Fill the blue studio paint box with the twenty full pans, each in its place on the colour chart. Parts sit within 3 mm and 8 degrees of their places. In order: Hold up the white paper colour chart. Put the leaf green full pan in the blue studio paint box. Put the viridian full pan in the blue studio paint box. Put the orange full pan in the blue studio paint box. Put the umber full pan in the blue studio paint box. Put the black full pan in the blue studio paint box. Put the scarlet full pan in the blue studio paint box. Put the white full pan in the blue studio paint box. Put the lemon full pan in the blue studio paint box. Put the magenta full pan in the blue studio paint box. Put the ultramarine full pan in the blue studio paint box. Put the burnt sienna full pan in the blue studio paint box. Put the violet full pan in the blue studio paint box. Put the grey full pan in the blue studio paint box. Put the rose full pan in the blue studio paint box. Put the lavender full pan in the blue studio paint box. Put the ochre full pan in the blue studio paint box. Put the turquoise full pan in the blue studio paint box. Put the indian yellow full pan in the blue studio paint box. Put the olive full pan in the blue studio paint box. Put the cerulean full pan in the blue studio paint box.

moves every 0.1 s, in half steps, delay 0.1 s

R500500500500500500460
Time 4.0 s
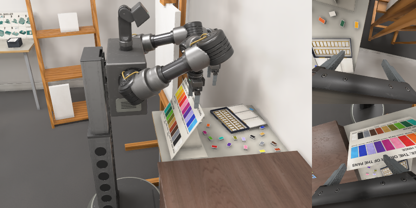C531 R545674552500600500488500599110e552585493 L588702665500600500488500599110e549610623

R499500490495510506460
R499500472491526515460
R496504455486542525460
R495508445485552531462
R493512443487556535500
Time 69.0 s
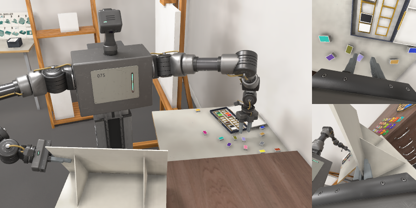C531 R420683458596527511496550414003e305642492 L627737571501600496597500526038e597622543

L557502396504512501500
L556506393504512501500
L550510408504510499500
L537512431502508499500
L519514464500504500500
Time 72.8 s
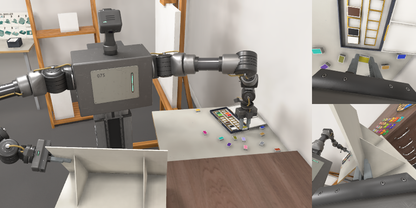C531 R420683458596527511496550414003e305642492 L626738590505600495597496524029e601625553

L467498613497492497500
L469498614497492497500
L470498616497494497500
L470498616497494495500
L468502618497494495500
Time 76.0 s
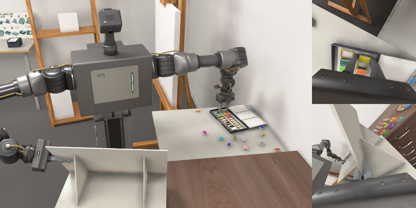C531 R420683458596527511496550414003e305642492 L609746645500600501594500534038e604636598

L502498501485500496500
L502494501475500493500
L501496504481500493500
hold
L500500500498500499500
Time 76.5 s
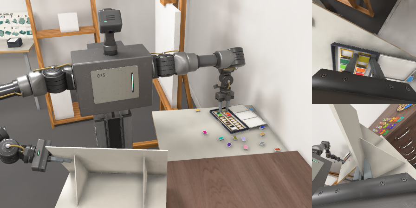C531 R419682459596527511496550413003e305642492 L610746645504599488594500534038e602639606

L501500498500500500487
hold
hold
hold
hold
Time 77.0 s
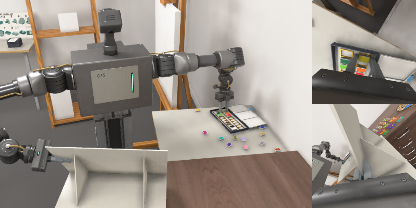C531 R420683459596527511496550414003e305642492 L610746645504599488594500534036e602639606

hold
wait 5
L500500500500500500514
hold
L500498500
L500496500500500500490
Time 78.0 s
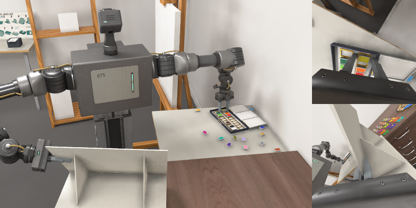C531 R420683459596527511496550413003e305642492 L610746645504599488594500534046e602639606

L500496500500500500490
L500496500500500500490
hold
L500500500500500500489
hold
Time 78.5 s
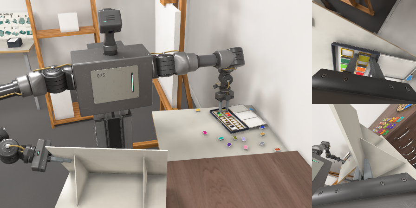C531 R420683459596527511496550414003e305642492 L610745645504599488594500534030e602639605

hold
hold
L500500500500500500495
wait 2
L499484502
L499468504502500501500
L498472506516498496500
L499486504529498492500
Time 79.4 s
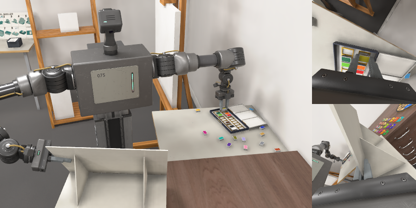C531 R420683459596527511496550413003e305642492 L610742645504599489594500534029e603638603

L498500501524500495500e512490445
L498508499
L499510502
hold
hold
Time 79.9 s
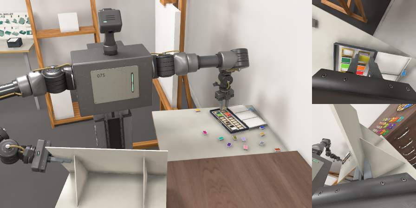C531 R420683458596527511496550414003e305642492 L609741646508600504594491534029e605635594

hold
hold
hold
L502514499
L505524497
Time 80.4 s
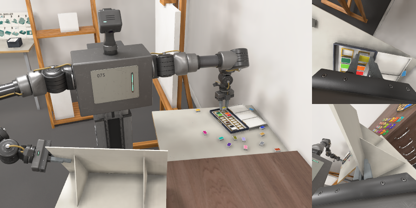C531 R420683458596527511496550414003e305642492 L609741646508600503594491534029e605635594

L498520499
L491508504501500502500
L489508501507498510500
L496506499513498518515
L499504498511498518509
